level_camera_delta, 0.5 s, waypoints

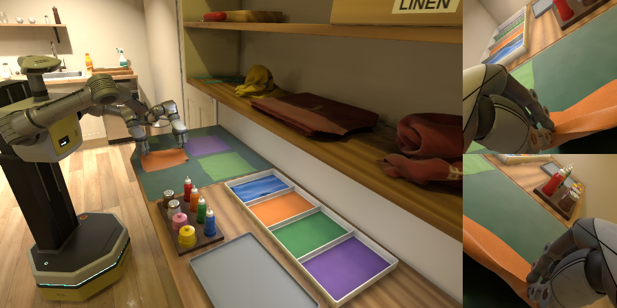R -455 630 1209, 7 99 -11, 57 -13 -81, 0, tips 18 47 133, 25 60 135, 7 57 134, -12 46 60. L -277 627 1303, 8 99 -10, -63 13 76, 0, tips 18 -47 133, 26 -59 135, 6 -56 134, -11 -46 60. Base. Camera 699, 1 46 89, 100 -2 0

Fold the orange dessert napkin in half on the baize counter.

R487533525508500505500t501512495i499494498m499494497r500500500 L487533527507500506500t501489495i498507497m500505497r500500500
